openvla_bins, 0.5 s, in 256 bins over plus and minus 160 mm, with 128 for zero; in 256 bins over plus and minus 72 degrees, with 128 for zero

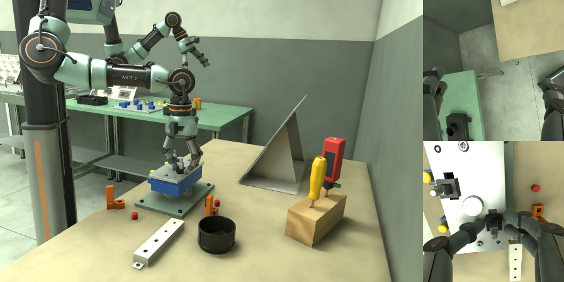R -83 71 846, -2 96 27, 91 13 -39, 25, tips 0 -20 145, 12 21 146, -12 22 146. L -68 -333 1412, 43 85 31, -55 51 -66, 126, tips 0 76 145, 12 -74 147, -12 -74 147. Base. Camera 418, 5 -96 -28

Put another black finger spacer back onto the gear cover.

122 104 113 128 136 130 60 128 126 128 128 129 129 128 127 128 128 128 128 128 128 128 255 128 128 128 128 128 128 128 128 128 128 128 128
